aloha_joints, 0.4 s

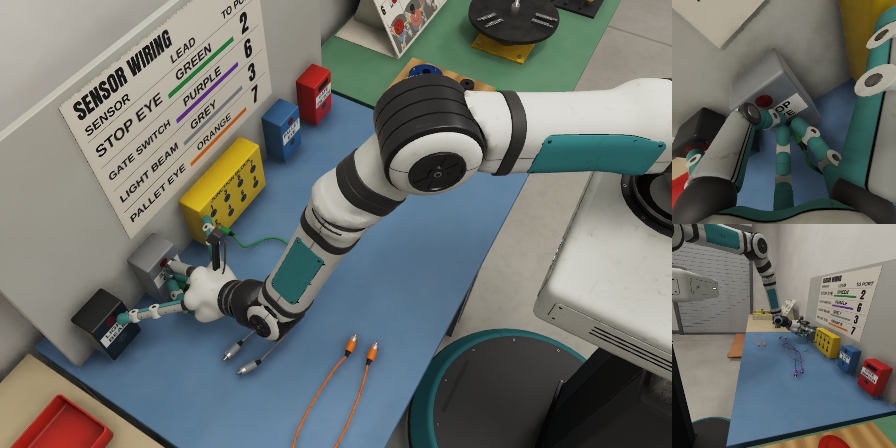R joints -37 75 82 46 -50 163, 720 333 68, 92 1 -40, -40 -1 -92, 8, tips 0 -10 143, 113 -37 128, 13 10 148, -6 7 144, -112 -36 130. Torso joints 830. Base. Camera 207 618 958, 30 -49 -82, -86 -51 -1
[-0.650, 1.317, 1.436, 0.795, -0.866, 2.844, 0.05, 0.000, -0.010, 0.143, 0.113, -0.037, 0.128, 0.013, 0.010, 0.148, -0.006, 0.007, 0.144, -0.112, -0.036, 0.130, 0.830, 0.000, 0.000, 0.000]

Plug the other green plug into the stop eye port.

[-0.642, 1.330, 1.419, 0.781, -0.871, 2.845, 0.06, 0.000, -0.013, 0.144, 0.110, -0.036, 0.131, 0.006, 0.008, 0.144, -0.006, 0.008, 0.144, -0.111, -0.036, 0.131, 0.830, 0.000, 0.000, 0.000]
